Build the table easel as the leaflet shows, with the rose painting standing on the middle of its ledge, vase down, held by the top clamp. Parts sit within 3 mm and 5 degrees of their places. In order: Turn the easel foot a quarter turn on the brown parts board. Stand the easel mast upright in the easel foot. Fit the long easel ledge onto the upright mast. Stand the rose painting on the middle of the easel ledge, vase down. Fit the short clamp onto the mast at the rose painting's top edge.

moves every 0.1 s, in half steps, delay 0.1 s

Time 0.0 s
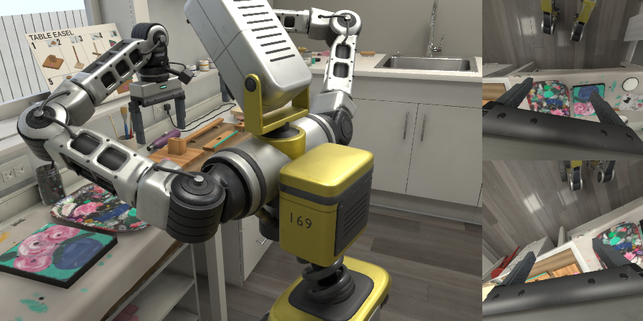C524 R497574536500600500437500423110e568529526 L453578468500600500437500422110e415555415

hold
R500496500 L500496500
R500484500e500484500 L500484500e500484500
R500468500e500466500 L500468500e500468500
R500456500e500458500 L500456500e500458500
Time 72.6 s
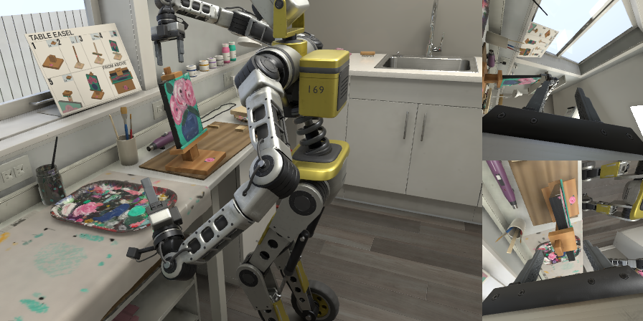C524 R436559605502595468593487466076e499531646 L440609466458448574506417445051e516590436

R564520535493504514500
R582522538
R591516546502498493500
R595508553505496485500
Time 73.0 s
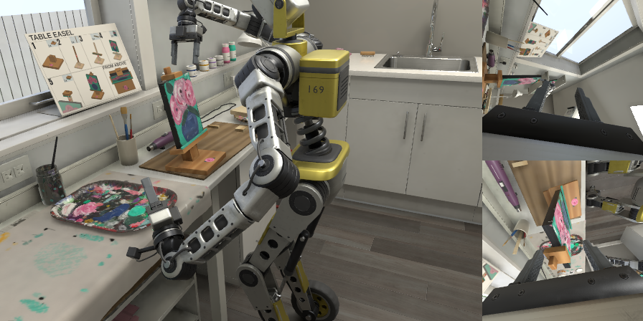C524 R452563614491593465593495463076e519537665 L440609466458448574506417445051e516590436

R594506554509494482500
R591506551509492479500
R579510543506492482500
R561512532501494486500
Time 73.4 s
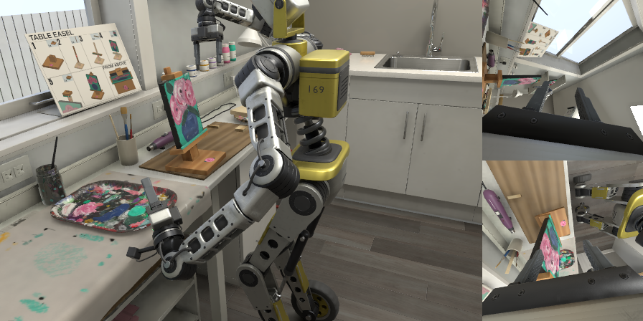C524 R472564625504595470593486466076e532539671 L440609466458448574506417445051e516590436

R540510519
hold
hold
hold
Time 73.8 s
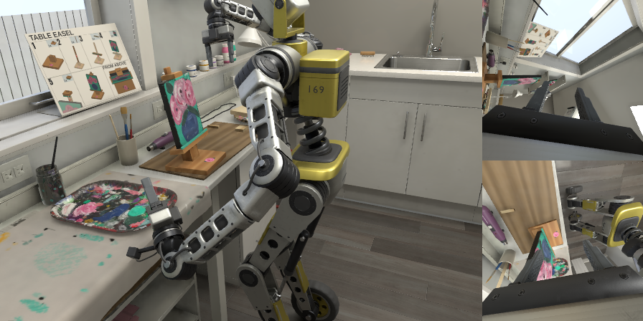C524 R479566628508595470593482468076e536540673 L440609466458448574506417445051e516590436

R500500500502500499500
hold
hold
hold
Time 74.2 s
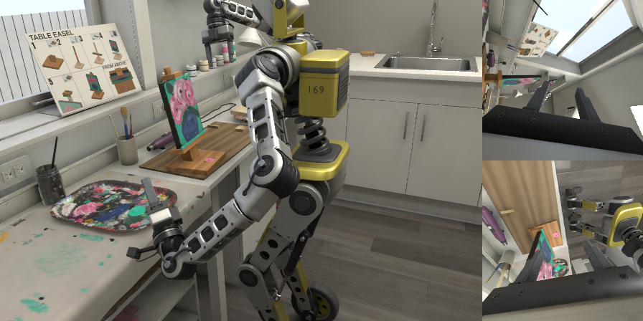C524 R479566628509595470593481468076e536540673 L440609466458448574506417445051e516590436

hold
hold
hold
hold
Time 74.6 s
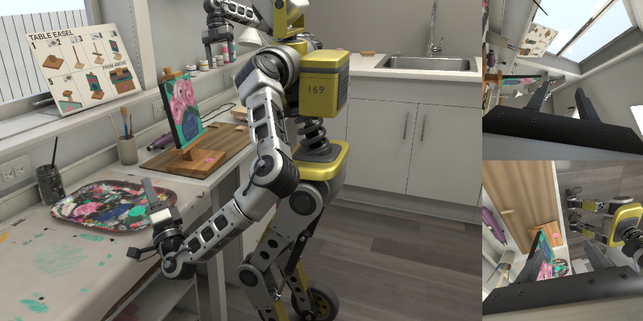C524 R479566628509595470593481468076e535540673 L440609466458448574506417445051e516590436

hold
hold
hold
hold
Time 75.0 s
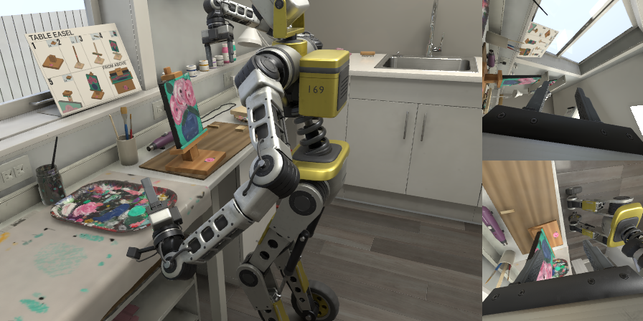C524 R479566628509595470593481468076e535540673 L440609466458448574506417445051e516590436

done
